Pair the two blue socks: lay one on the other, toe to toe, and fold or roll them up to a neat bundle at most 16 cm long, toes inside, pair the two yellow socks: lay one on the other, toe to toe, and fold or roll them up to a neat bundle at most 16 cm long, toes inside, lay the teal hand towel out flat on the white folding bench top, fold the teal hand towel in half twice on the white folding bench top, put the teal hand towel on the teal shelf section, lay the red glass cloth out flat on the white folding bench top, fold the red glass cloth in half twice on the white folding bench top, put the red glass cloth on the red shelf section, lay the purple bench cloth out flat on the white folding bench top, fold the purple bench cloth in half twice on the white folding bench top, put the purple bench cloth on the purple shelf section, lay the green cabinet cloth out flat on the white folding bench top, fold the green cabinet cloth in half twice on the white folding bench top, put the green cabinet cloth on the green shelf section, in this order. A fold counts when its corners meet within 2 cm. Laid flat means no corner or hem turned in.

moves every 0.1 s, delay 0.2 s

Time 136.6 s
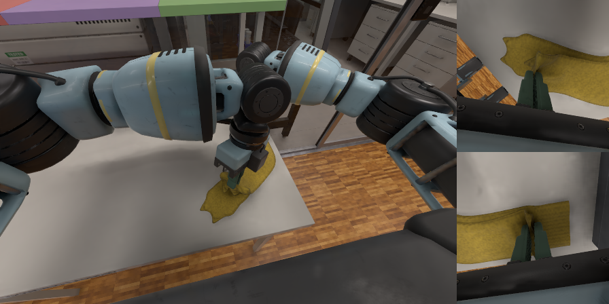C552 R516599355500600500477500597007e578548309 L502588294484597480564526573003e437532285 E488552

L502507503
L504507505
L505506506
L505506506
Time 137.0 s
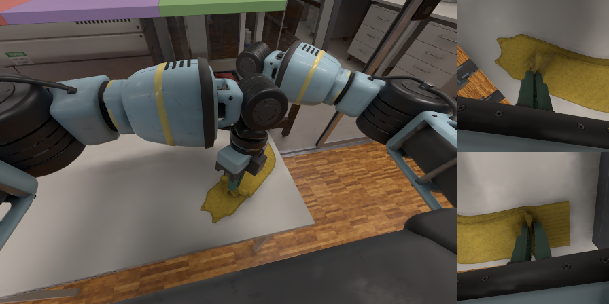C552 R516599355500600500477500597007e578548309 L503592295484597480564526573003e438534285 E488552

L505505506
L505506506501500499500
L505506505503500498500
L504506505504500496500
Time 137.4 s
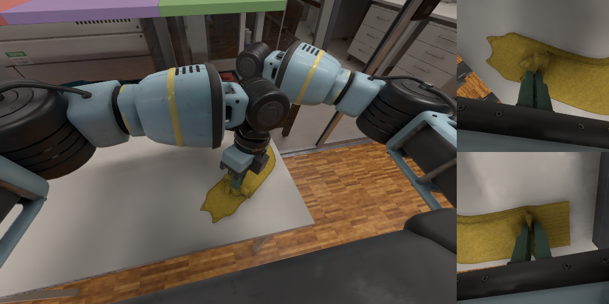C552 R516599355500600500477500597007e578548309 L505594297484597480564526573003e441536286 E488552

L504506505505500495500e494498500
L503505504504500496500
L503503503504500497500
hold
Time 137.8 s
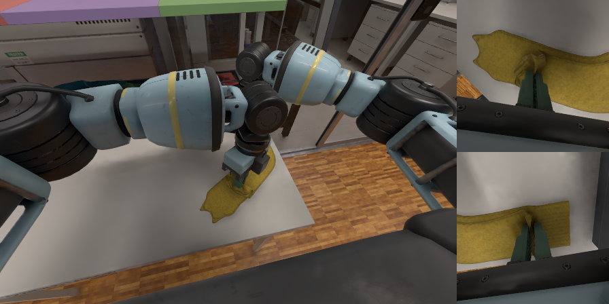C552 R516599355500600500477500597007e578547309 L507597299489598486565518574003e440536286 E488552

hold
hold
L499500499498500502500
L497499498496500503500
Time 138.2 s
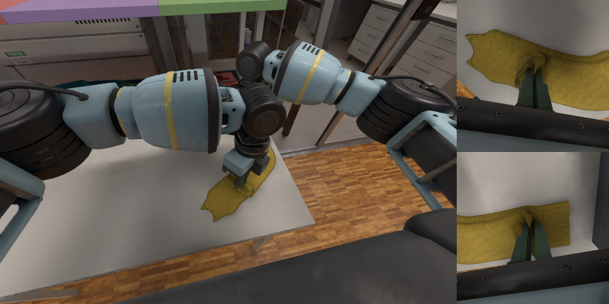C552 R516599355500600500477500597007e578547309 L508597300491599489565514575003e439536286 E488552

L496498496494500505500
L495497495492500507500
L495497493493500506500
L495498494495499505500
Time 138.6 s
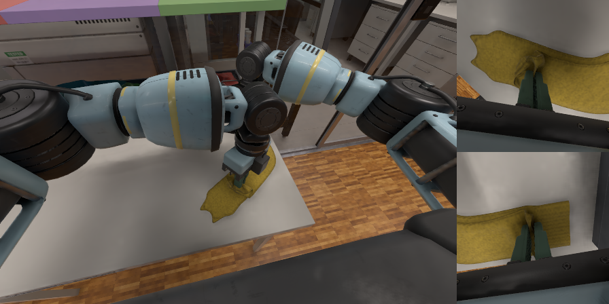C552 R516599355500600500477500597007e578547309 L507597299487598484564520574003e441536286 E488552

L495499494497500503500
L495501493
L494501493
L494502493
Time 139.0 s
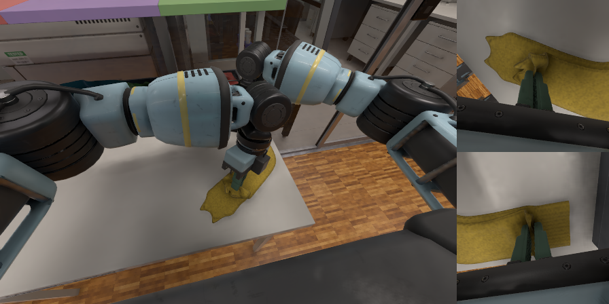C552 R516599355500600500477500597007e578547309 L505596296480595476562531572003e443536286 E488552

L494502493
L494502493
L495502495502499498500
L496502495504500496500
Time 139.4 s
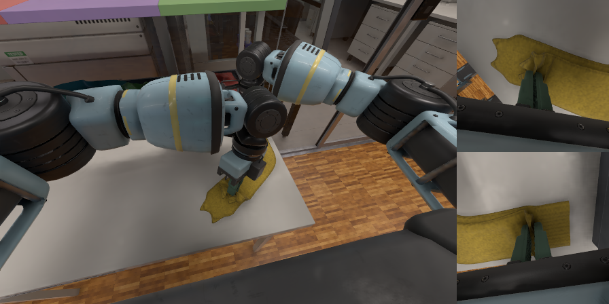C552 R516599355500600500477500597007e578547309 L502597293480595476562531572003e440536286 E488552

L497501495507500493500
L497501497509500492500
L498502498508500493500
L499502499506500495500
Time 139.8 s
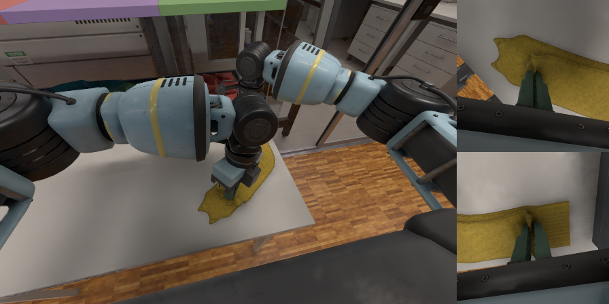C552 R516599355500600500477500597007e578547309 L500597291486597482564523574003e433536285 E488552

L500501499503500497500
hold
hold
L500501500501500499500
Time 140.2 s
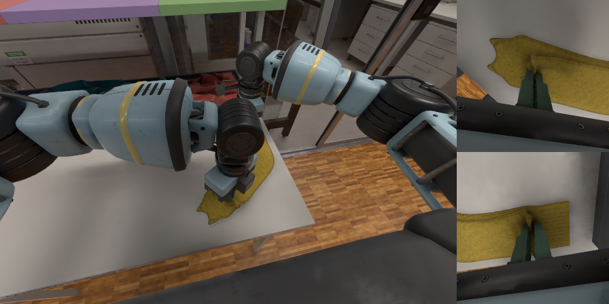C552 R516599355500600500477500597007e578547309 L500598290494599491565511575003e428536284 E488552

L500501500503500498500
L500502500504500497500
L500502500504500496500
L499502500504500496500e492497498
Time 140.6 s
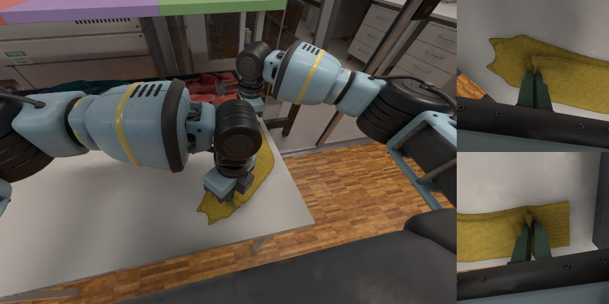C552 R516599355500600500477500597007e578547309 L500598290495600493565508575003e427536284 E488552

L499502500503500497500
L500502500502500499500
hold
hold
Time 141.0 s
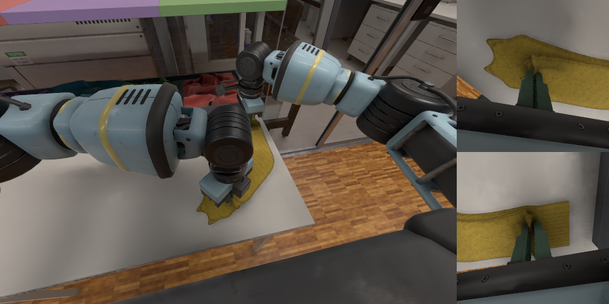C552 R516599355500600500477500597007e578548309 L500599290501600499566500576003e424535284 E488552

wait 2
L499503500500500500514
L498504499500500500509
L498504498
L498503498500500500505
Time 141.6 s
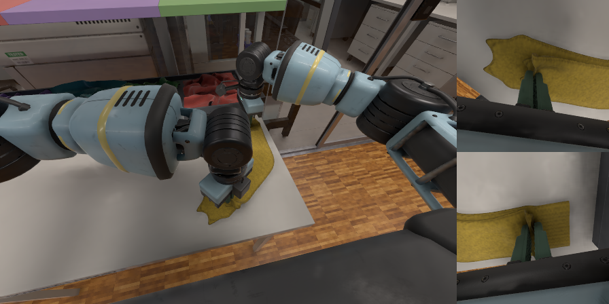C552 R516599355500600500477500597007e578548309 L499599290501600500565500576005e423535284 E488552

L497503498
L497503498500500500505
L498503498
L498503498499500501505
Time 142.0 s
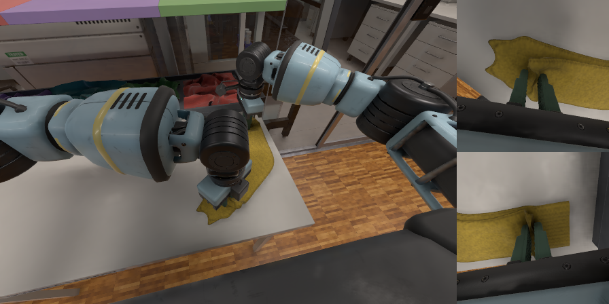C552 R516599355500600500477500597007e578548309 L499599290501600500565499576017e422536283 E488552

L498503497499500501500
L498503497500500501504
L498503497
L498503498499500500505
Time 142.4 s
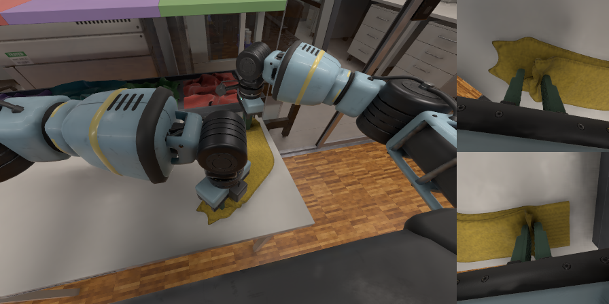C552 R516599355500600500477500597007e578548309 L498599289501600500565499576027e422536283 E488552

L498503498
L498503498
hold
hold
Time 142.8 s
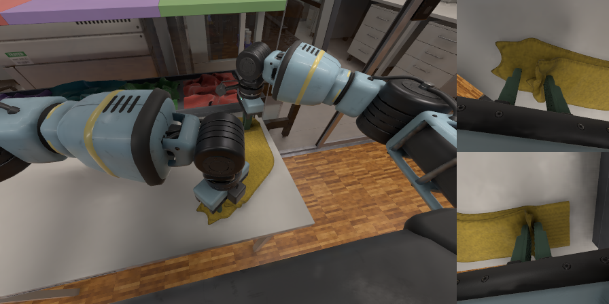C552 R516599355500600500477500597007e578548309 L497599288501600500565499576036e421536283 E488552

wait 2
R500500502500500500504
R500500503500500500507
R499500504
R499500504500500500508
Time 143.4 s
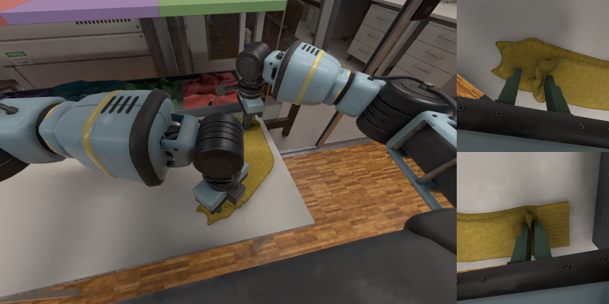C552 R516599355500600500477500597011e578547309 L497599288501600501565499576036e421536283 E488552

R499500504
R499500504500500500507
R499500504
R499500504500500500507
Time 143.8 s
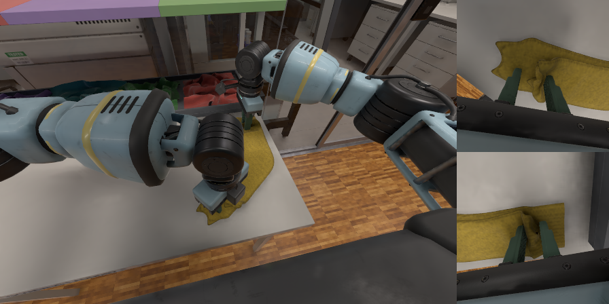C552 R516599357500600500477500597022e577547309 L497599288501600501565499576036e421536283 E488552

R499500504
R499501504500500500508
R499501504
R499500504
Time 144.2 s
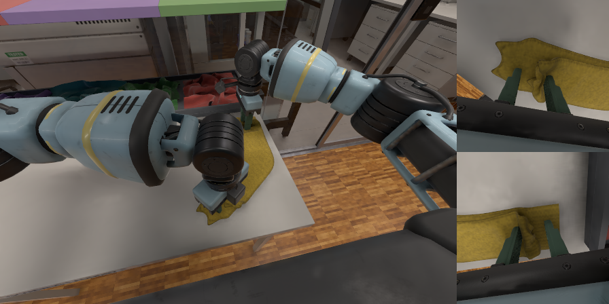C552 R515599359500600500477500597036e575547310 L497599288501600501565499576036e421536283 E488552

hold
hold
hold
hold
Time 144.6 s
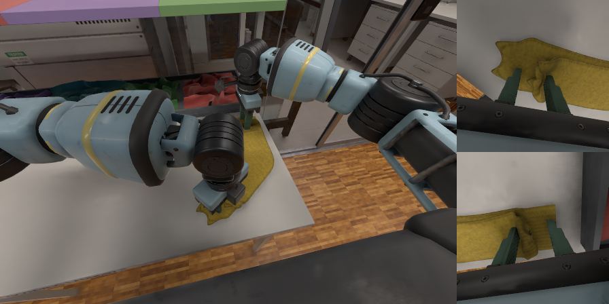C552 R515599360500600500477500597044e574547310 L497599288501600501565499576036e421536283 E488552

R500499500500500500503
R500497499500500500496
R500495498
R500495497500500500495
R500497497
R501499496500500500496
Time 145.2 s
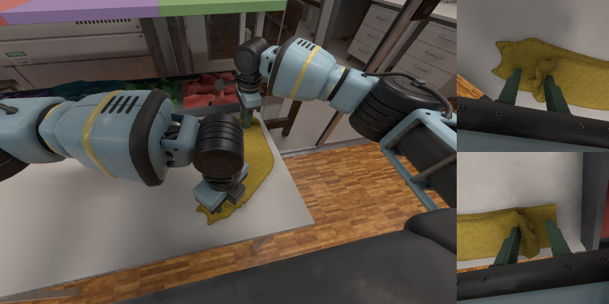C552 R515597359500600500477500597036e574547310 L497599288501600501565499576036e421536283 E488552

R501501496
R501501497
R500501499 L499503499
hold
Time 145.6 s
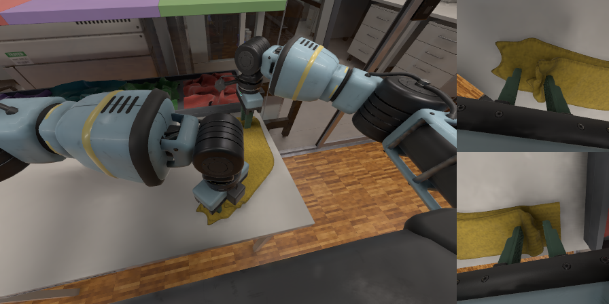C552 R515597358500600500477500597032e576547310 L497599288501600501565499576036e421536283 E488552

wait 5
R499500500
hold
hold
hold
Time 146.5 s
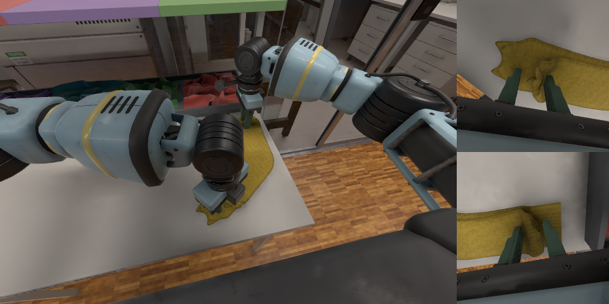C552 R515597357500600500477500597032e576547310 L497599288501600501565499576036e421536283 E488552

R500501500500500500493
hold
hold
hold
R500500500500500500493
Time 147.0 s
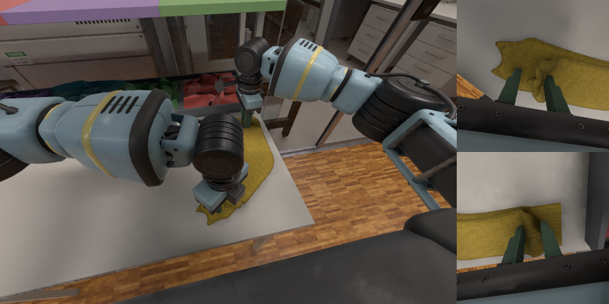C552 R515597357500600500477500597025e576547310 L497599288501600501565499576036e421536283 E488552

hold
hold
hold
R500500501500500500494
hold
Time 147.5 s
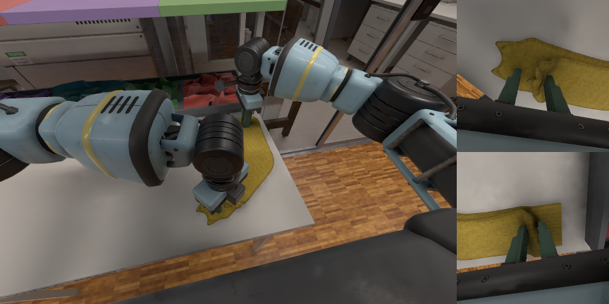C552 R515597357500600500477500597018e576547310 L497599288501600501565499576036e421536283 E488552

hold
hold
R500500500500500500495
hold
hold
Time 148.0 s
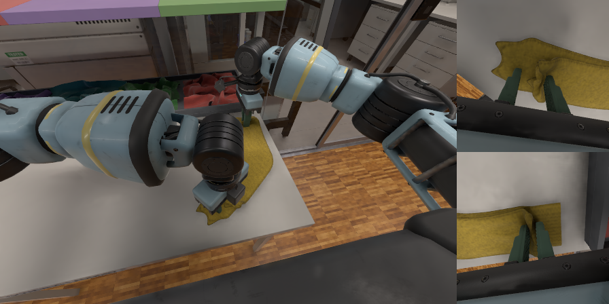C552 R515597358500600500477500597012e576547310 L497599288501600501565499576036e421536283 E488552

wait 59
R500499500502500500500
R500498500504500501500
R500496500507500502500
R500494499510500502500
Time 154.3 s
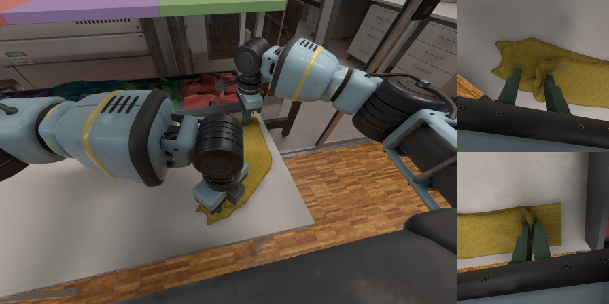C552 R515597357500600501477499597006e576547309 L497599288501600501565499576036e421536283 E488552

R500492499513500503500
R500491500515500503500
R500491500516500504500e521495495
R500490499516499504500
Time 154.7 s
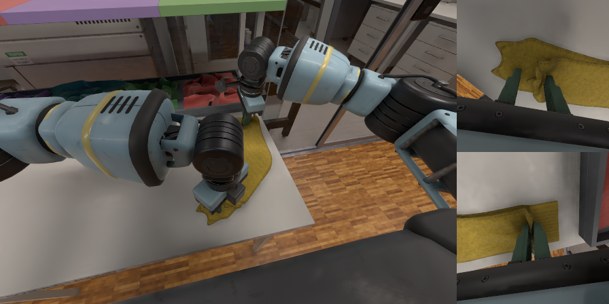C552 R515594357497599516478484596006e583546308 L497599288501600501565499576036e421536283 E488552

R501489499516499504500
R501490499515500504500
R500491499513500503500
R499492499511500503500
